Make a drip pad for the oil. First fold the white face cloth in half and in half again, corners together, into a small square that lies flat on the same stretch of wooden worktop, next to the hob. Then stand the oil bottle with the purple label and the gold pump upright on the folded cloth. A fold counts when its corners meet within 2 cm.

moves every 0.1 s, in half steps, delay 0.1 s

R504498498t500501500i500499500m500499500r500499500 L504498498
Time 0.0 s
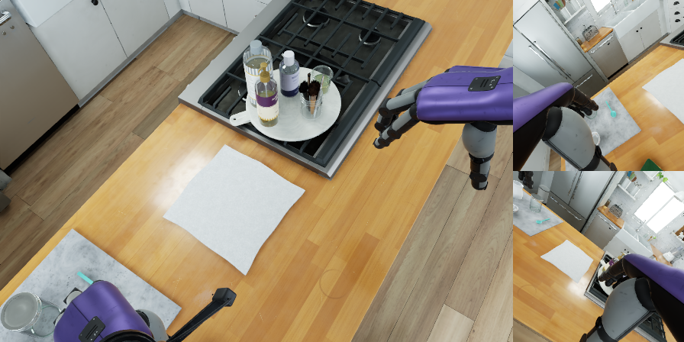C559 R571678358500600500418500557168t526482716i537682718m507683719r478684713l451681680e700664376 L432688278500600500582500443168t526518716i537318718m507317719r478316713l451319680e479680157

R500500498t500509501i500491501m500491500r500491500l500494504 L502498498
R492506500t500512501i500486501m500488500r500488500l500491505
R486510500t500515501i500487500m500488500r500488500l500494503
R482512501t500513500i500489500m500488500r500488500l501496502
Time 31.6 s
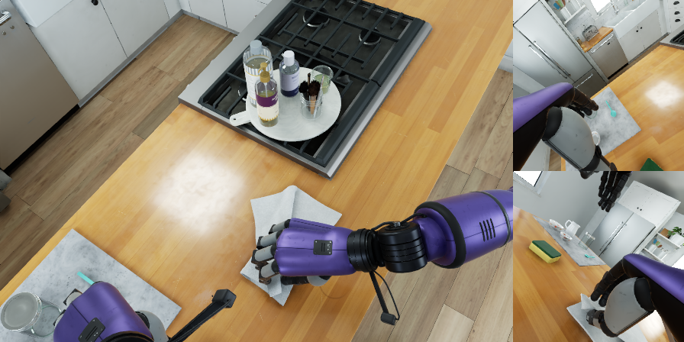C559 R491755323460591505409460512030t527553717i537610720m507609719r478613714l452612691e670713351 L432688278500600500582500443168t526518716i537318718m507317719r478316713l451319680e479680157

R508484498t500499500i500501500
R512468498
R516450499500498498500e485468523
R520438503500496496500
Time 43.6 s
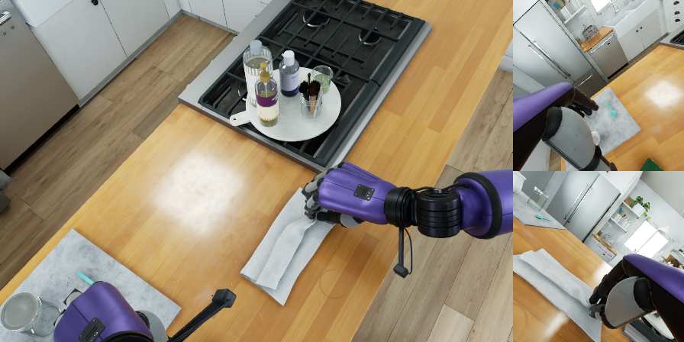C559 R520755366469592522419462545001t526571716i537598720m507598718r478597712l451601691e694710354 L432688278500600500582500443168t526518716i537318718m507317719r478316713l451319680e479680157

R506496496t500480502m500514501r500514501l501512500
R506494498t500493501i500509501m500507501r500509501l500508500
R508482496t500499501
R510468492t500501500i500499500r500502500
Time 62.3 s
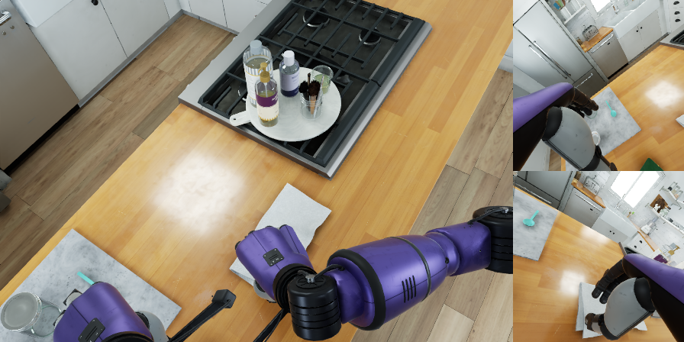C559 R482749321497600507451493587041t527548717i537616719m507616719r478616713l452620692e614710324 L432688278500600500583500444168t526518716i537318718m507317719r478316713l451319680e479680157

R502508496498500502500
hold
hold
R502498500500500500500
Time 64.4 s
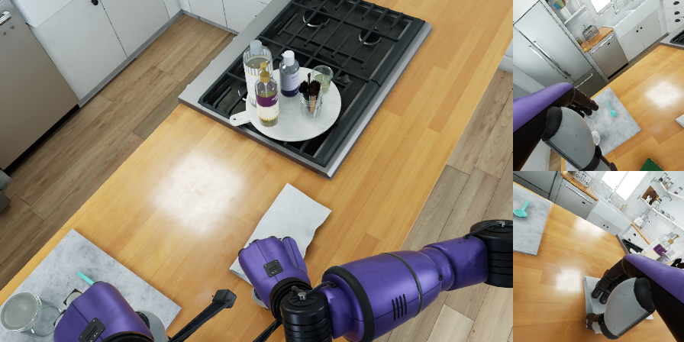C559 R481759320497600508459492591040t526549717i537615719m507615719r478616713l452620692e614714319 L432688278500600500583500443168t526518716i537318718m507317719r478316713l451319680e479680157

R500502500500488500500t501495501i499503500m500503500r500502500l500502500
R500502500500486500500t501495501i499503500m500503500
R498502500500486500500t501493501i500505500m500505500r500502500l500503500
R498502500500488500500m500502500r500502500
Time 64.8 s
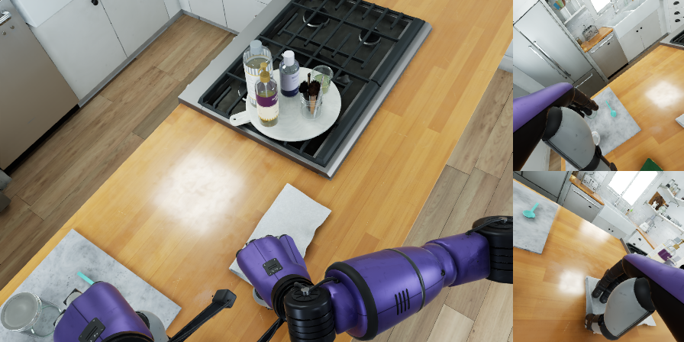C559 R481759320497600508452492587045t527547717i536618719m507618719r478618713l452622692e615714321 L432688278500600500582500443168t526518716i537318718m507317719r478316713l451319680e479680157

R498502500500488502500t500492501i500504501m500502501r500503500l500503500
R498504500500488502500t499493501m500501501
R498504498498490500500i501500500m500501500
R500504498500494500500t499494501i500498500
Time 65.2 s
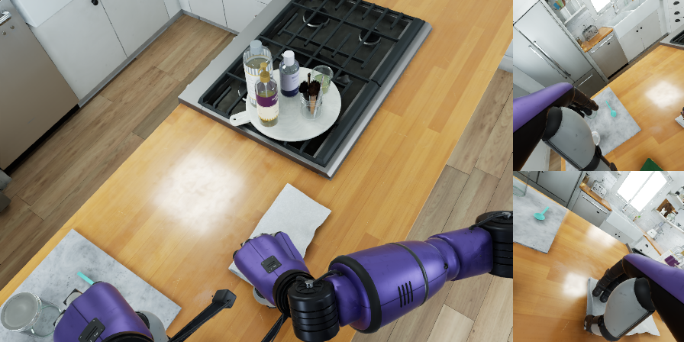C559 R480759321496600507444492583052t527543718i536622720m507620720r478621713l452625692e617714324 L432688278500600500582500443168t526518716i537318718m507317719r478316713l451319680e479680157

Ri500498499
hold
R504504498500500502500
R502496500500500500500t499496500
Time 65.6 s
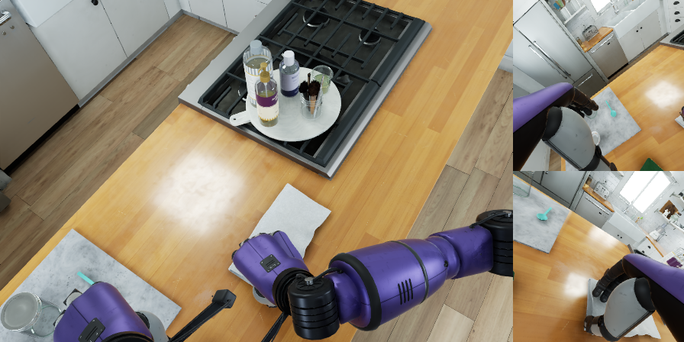C559 R479759321496600506443493582052t527542718i537620719m507621719r478622713l452625692e618713324 L432688278500600500582500443168t526518716i537318718m507317719r478316713l451319680e479680157

R504488498
R502476496502498502500t499498500
R500464500502492502500t500506499m500499500r500495500l500495500
R496456506500486500500t501514498i500497499m500497499
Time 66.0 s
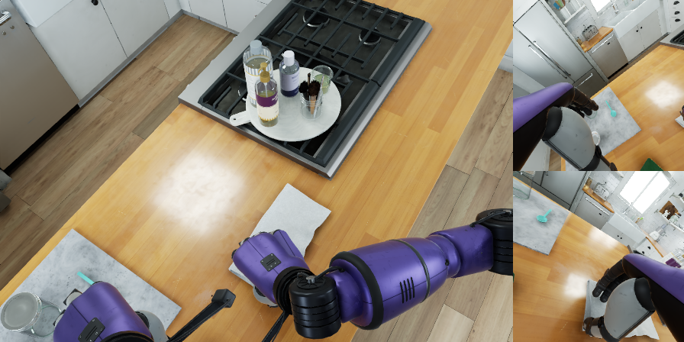C559 R479756321496600507442492581055t526539718i537620719m507621719r478621713l452625692e618713325 L432689278500600500582500443168t526518716i537318718m507317719r478316713l451319680e479680157

R492464512498480500500t500503500i500501501m500501500r500501500l500501500
R490476514498476500500i500501501m500501500
R492486514500476500500
R492486510500478502500
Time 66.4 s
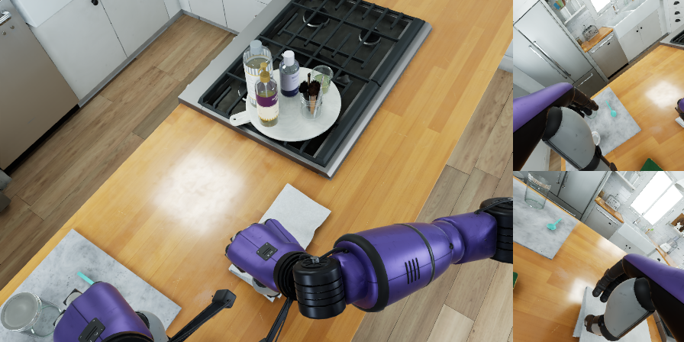C559 R477750323496600506430493571050t526544718i537620720m507620719r478621713l452624692e619710330 L432689278500600500583500444168t526518716i537318718m507317719r478316713l451319680e479680157

R496488508498484502500
R498492506498490502500e500488512
hold
R502498500500498502500
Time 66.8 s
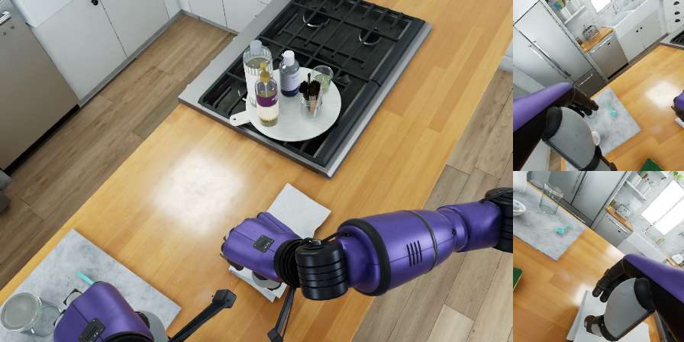C559 R476748325495600505423493563051t526543718i537620720m507620719r478621713l452625692e621707334 L432688278500600500582500443168t526518716i537318718m507317719r478316713l451319680e479680157

R502498498500500502500
hold
Rt500505500i500495500m500496500r500495500l500496500
R502498500500492500500t500506500i500494500l500495500
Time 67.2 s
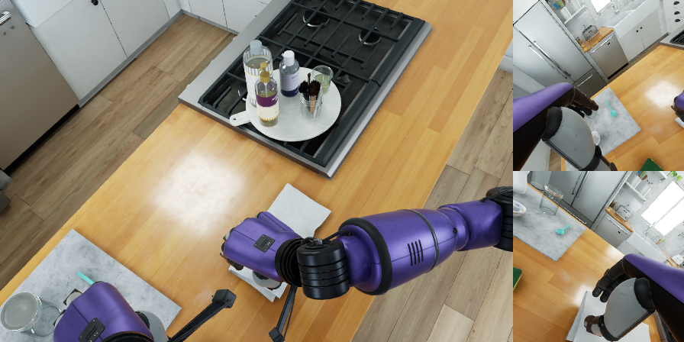C559 R476748325494600505423492563051t526543718i537620720m507620719r478621713l451625692e622707335 L432688278500600500582500443168t526518716i537318718m507317719r478316713l451319680e479680157

R504498500500484500500m500496500r500495500l500495499
R504496502500478500500t500503499i500498499m500499500
R504496502500474500500t501512497i500493498m500497499
R504496504498470500500t500502500i500498500m500499500
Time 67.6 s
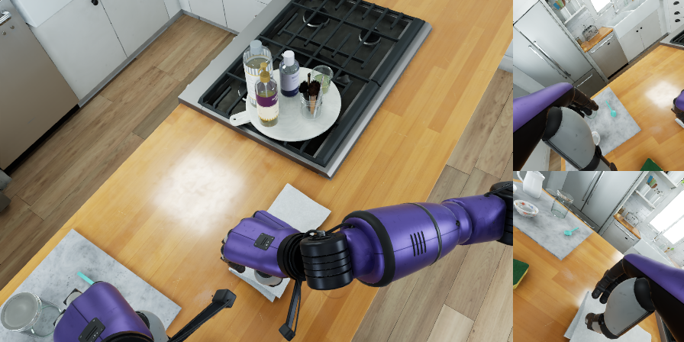C559 R476748325495600505415493552039t526550717i537614719m507616719r478615713l452619691e625706337 L432688278500600500582500443168t526518716i537318718m507317719r478316713l451319680e479680157

R504496502498468500500t501508498i500495499m500498499
R506496504498466500500t501513496i500493498m500496499
R506494504498466500500t500495502i500503501m500500501
R504494504498466500500t499489503m500501501
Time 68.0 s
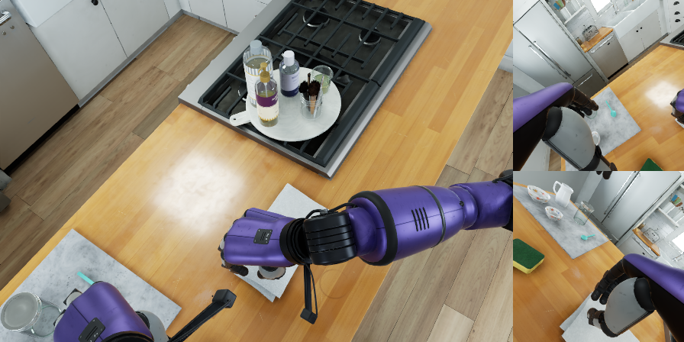C559 R477748326496600504405495529019t528564714i537606717m507612718r478615713l451619691e629703343 L432688278500600500582500443168t526518716i537318718m507317719r478316713l451319680e479680157

R504496504498466500500i500507502
R504498504496466500500
R504496504496466500500e494476512
R504494504498468502500
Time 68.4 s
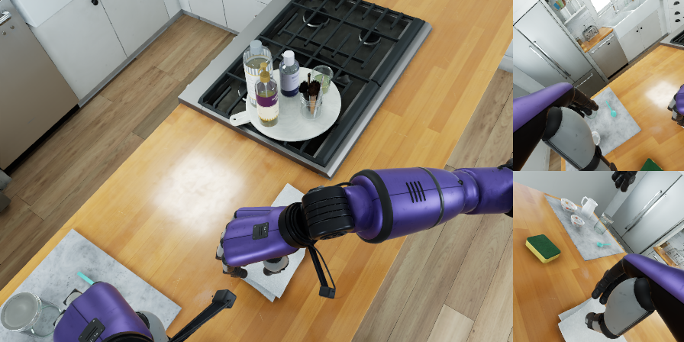C559 R477748326497600502400497503038t526550718i537614720m507614719r478615713l451619691e632699348 L432688278500600500583500444168t526518716i537318718m507317719r478316713l451319680e479680157

R504494504498468502500
R506498504498466500500
R504496506498466500500
R504496504498468500500
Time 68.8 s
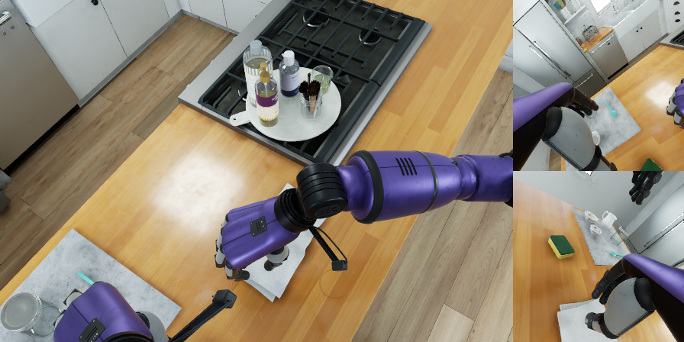C559 R478748327497600502403498476038t526550718i537614720m507614719r478615713l451619691e632694351 L432688278500600500583500443168t526518716i537318718m507317719r478316713l451319680e479680157

R504498502498468498500
R504498502498468498500
R502498502498468498500
R504500502498468498500
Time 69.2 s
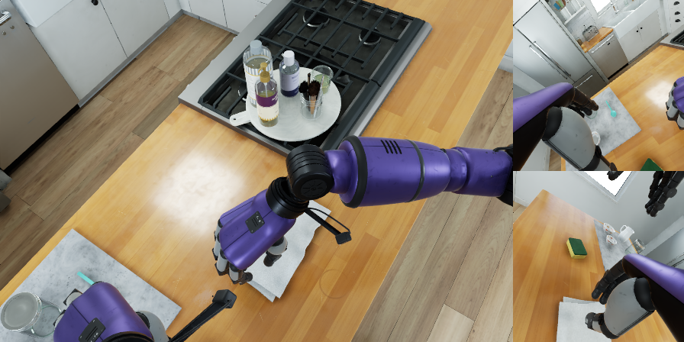C559 R479748328498600500412499452038t526550718i537614720m507614719r478615713l451619691e628691351 L432688278500600500583500444168t526518716i537318718m507317719r478316713l451319680e479680157

R502500502500470498500
R502500502500474500500
R504502498500480498500
R504506500502486498500
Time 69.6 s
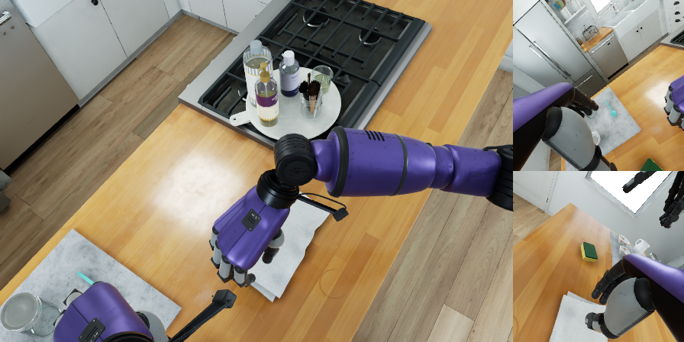C559 R479749328499600499426498433038t526550718i537614720m507614719r478615713l451619691e622688348 L432688278500600500583500444168t526518716i537318718m507317719r478316713l451319680e479680157

R502504500502490498500
R502502498
hold
hold
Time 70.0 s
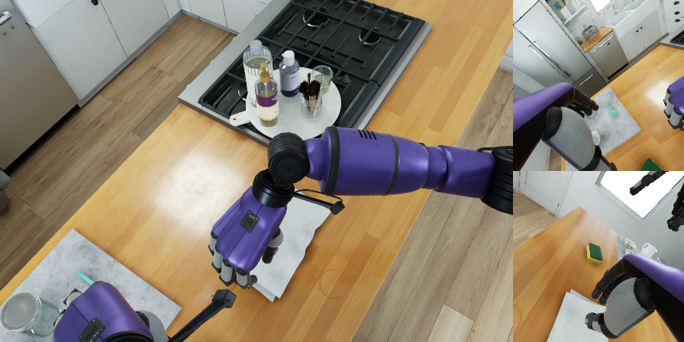C559 R479750328500600499431500428038t526550718i537614720m507614719r478615713l451619691e618687347 L432688278500600500583500443168t526518716i537318718m507317719r478316713l451319680e479680157

hold
R504510500
R504530500
R504544498500500502500
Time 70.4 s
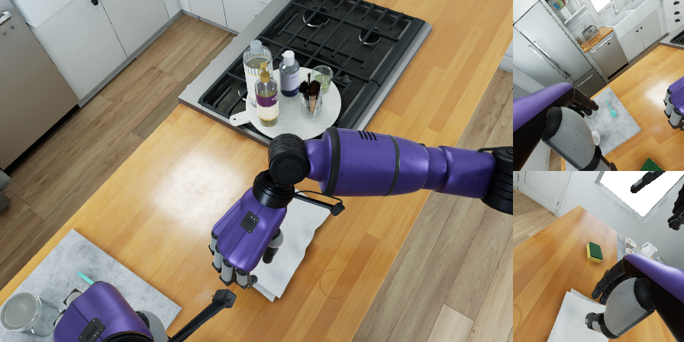C559 R479752329500600500430500428038t526550718i537614720m507614719r478615713l451619691e618687347 L432688278500600500582500443168t526518716i537318718m507317719r478316713l451319680e479680157

R502542498
R502530498
R502516498
R504510500
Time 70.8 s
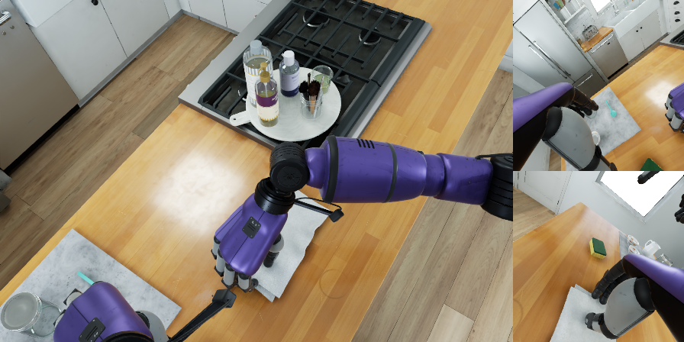C559 R479759328500600499430499428038t526549718i537614720m507614719r478615713l451619691e619691345 L433688278500600500582500443168t526518716i537318718m507317719r478316713l451319680e479680157

R504506500m500501501
R504506500
Ri500501500
Rm500501501
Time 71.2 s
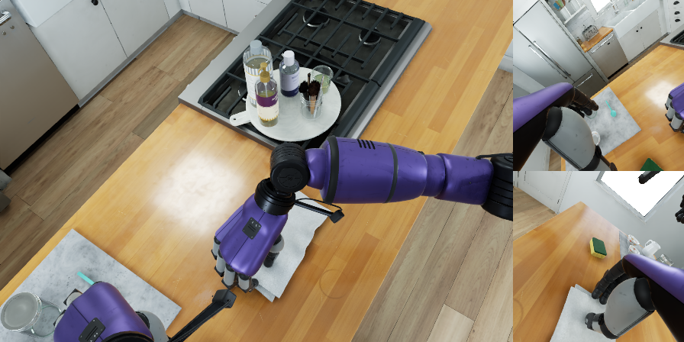C559 R479759328500600500430500428038t526549717i537614720m507614719r478615713l451619691e619691345 L432689278500600500582500443168t526518716i537318718m507317719r478316713l451319680e479680157

hold
Rt500505500i500495500m500496500r500495500l500495500
hold
R502504500i500494500m500495500r500494500l501495500
Rt500505500i500494500m500496501r500495500l501496500
